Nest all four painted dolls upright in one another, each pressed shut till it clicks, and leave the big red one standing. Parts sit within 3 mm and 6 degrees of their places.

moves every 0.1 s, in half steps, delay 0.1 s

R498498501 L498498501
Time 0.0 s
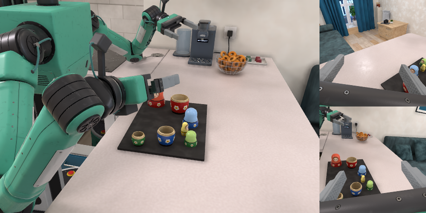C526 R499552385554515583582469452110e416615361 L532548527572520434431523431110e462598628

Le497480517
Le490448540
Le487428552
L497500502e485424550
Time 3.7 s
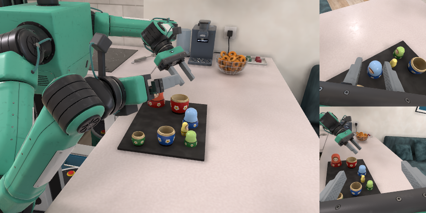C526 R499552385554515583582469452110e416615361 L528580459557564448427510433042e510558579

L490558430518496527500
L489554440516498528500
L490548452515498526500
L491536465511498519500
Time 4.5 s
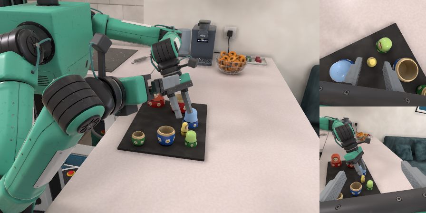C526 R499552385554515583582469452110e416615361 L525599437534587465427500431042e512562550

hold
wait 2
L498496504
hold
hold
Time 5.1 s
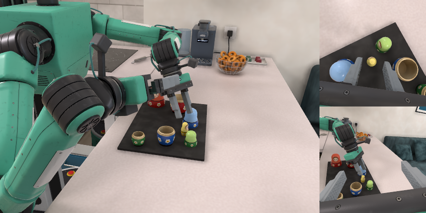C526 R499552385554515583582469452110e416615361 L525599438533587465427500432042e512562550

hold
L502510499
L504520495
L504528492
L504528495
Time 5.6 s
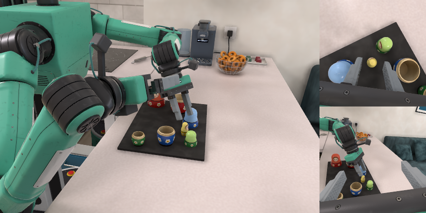C526 R499552385554515583582469452110e416615361 L525601437533587465427500432042e512563550

L502524499
L500514500
L498506501
hold
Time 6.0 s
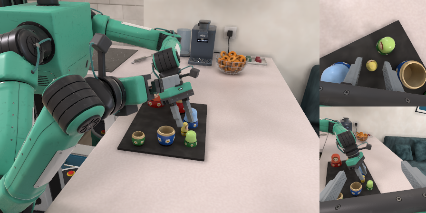C526 R499552385554515583582469452110e416615361 L526606436533587465427500432042e511566549

hold
L499498503500500500468
hold
hold
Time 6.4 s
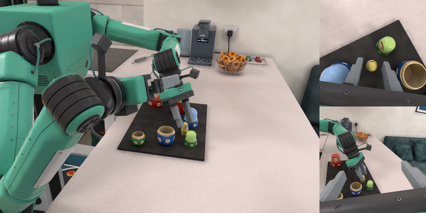C526 R499552385554515583582469452110e416615361 L526607436533587465427500432027e511566549

hold
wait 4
L497482502
L494462502
L486442500
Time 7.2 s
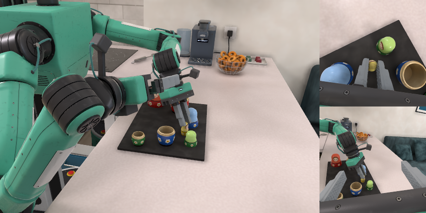C526 R499552385554515583582469452110e416615361 L526606436533587465427500432017e511565549

L473430496499502498500
L452438489500506500500e503462483
L431458486500508500500
L411478482500508500500
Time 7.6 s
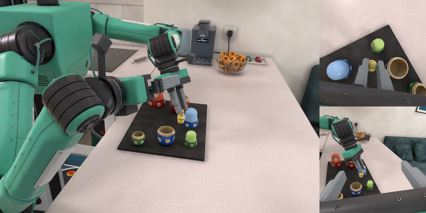C526 R499552385554515583582469452110e416615361 L520593435533587464426500433017e512558547

L406492481500508500500
L407500480500510500500
L414504483500510500500
L437510489
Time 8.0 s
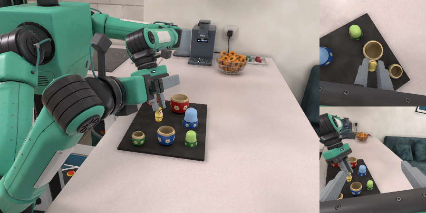C526 R499552385554515583582469452110e416615360 L501591430531587462421501438017e511557540

L460512493499504503500
L482508498
hold
hold
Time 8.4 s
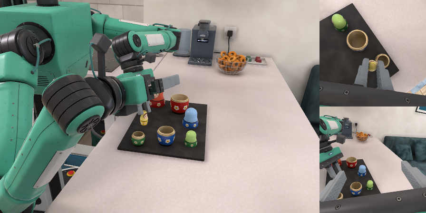C526 R499552385554515583582469452110e416615360 L492593428529587461419500441017e510558535

hold
L490500485
L483504471
L480510466
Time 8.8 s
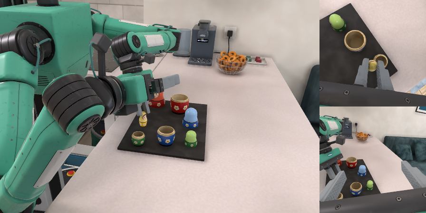C526 R499552385554515583582469452110e416615360 L491593426528587461419499441017e510558534

L483516471499500498500
L489522483
L495526496
L498532504
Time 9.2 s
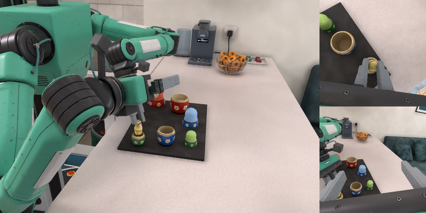C526 R499552385554515583582469452110e416615360 L488598420529587460419500441017e508560527

L498538504
L497530502
L498518501500500500517
L499506503
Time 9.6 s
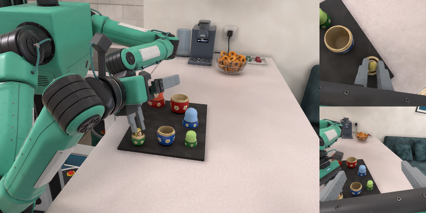C526 R499552385554515583582469452110e416615360 L488605420529587460419500441017e508564528

hold
L498498504
hold
hold
L498498501
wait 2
L499484503
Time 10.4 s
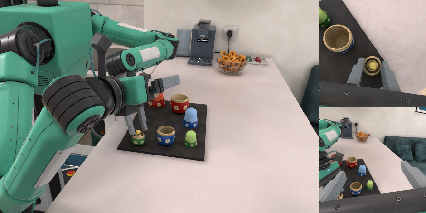C526 R499552385554515583582469452110e416615360 L488605420529587460419500441034e508565528

L502470503500500500522
L519468504500498500500
L539474505500496500500
L566486509499494498500
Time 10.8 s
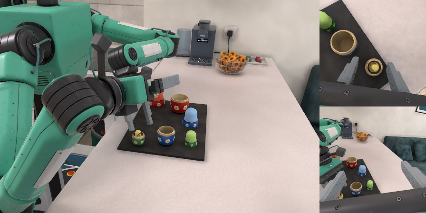C526 R499552385554515583582469452110e416615360 L491600420529587461420500440056e508562528

L586494510499492498500
L597498512499490498500
L597498512499490498500
L594498512499492498500
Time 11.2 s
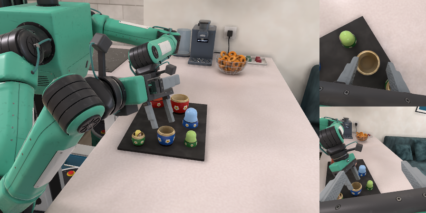C526 R499552385554515583582469452110e416615360 L510600422532587463424500435056e510561534

L583496510499492498500
L562498510499494498500
L540498507499496498500
L521498506
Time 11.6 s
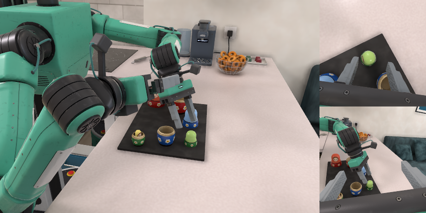C526 R499552385554515583582469452110e416615360 L526599424534587464427500432056e511561537

hold
hold
hold
L499512498
L501526494
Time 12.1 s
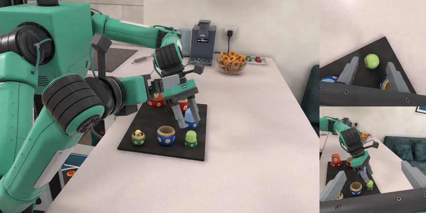C526 R499552385554515583582469452110e416615360 L528599424535586464427501431056e511561538

L504536492
L506538494
L503532498
L500520500
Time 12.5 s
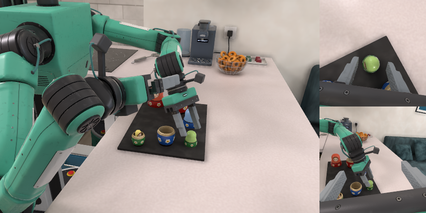C526 R499552385554515583582469452110e416615360 L529607423535587464428501431056e510564536

hold
L498500504
L498498504498500501465
hold
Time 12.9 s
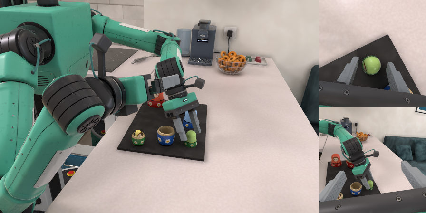C526 R499552385554515583582469452110e416615360 L529610422535586464427501431056e509566536

L498498501500500500500
hold
hold
hold
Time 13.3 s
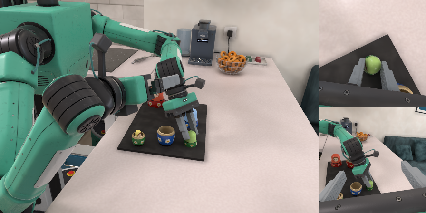C526 R499552385554515583582469452110e416615360 L529610422535586464427500431030e509566536

L498482504
L497462502
L488440503
L476426504500502500500
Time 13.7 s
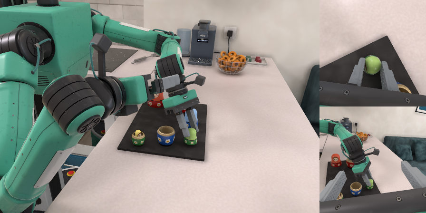C526 R499552385554515583582469452110e416615360 L529606422535586464428500431030e510564536

L457434504500504500500
L437452506500504500500
L417472509500506500500
L406488510500508500500
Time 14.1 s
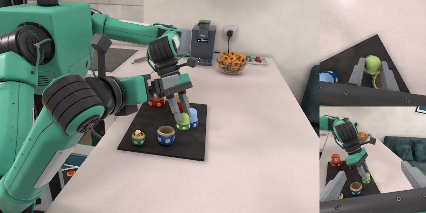C526 R499552385554515583582469452110e416615360 L520593423534586463426500433030e511558536

L398496510500508500500
L398500510501508502500
L403502509501508502500
L415504509501508502500
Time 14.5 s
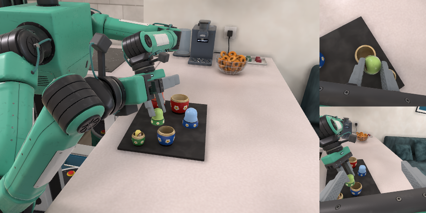C526 R499552385554515583582469452110e416615360 L500592425532586461422500437030e510558535

L438508508500506500500
L460512505500504500500
L481508503
hold
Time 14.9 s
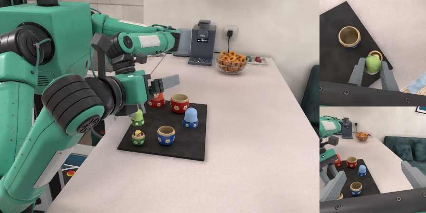C526 R499552385554515583582469452110e416615360 L486594426530586460420500441030e509559531

hold
hold
L504502488
L511506476
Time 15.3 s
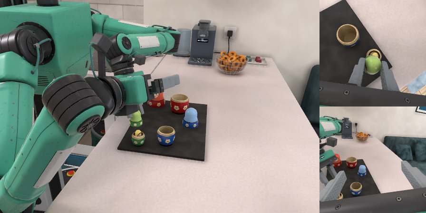C526 R499552385554515583582469452110e416615360 L485594426530586460419500441030e509559531

L511516476
L508524483
L502522492e498508497
L499516498
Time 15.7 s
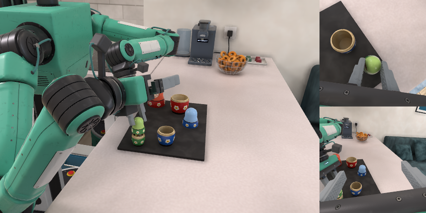C526 R499552385554515583582469452110e416615360 L488599421530587460419500441030e508561528

L499512503
L498514501
L498514501
L498514501
